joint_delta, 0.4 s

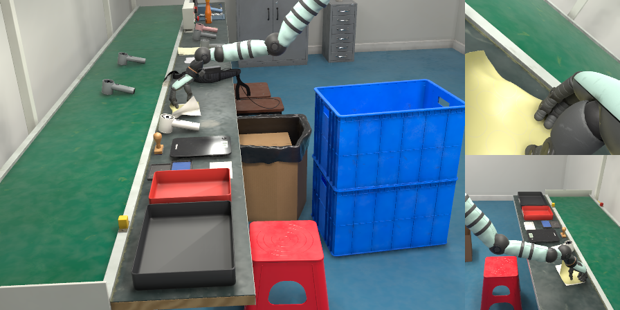R joints 12 33 57 -24 -53 5, 651 -38 16, -2 5 -100, 99 15 -1, 31, tips 15 24 125, 23 71 126, 5 69 125, -13 70 121, -33 71 109. Torso joints 267. Base. Camera 463 2209 792, -1 -91 -42, -100 3 -4

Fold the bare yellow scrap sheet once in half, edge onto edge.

R509461544493555497505t500500500i500500500m500509503r500500500l500500500 B500500500
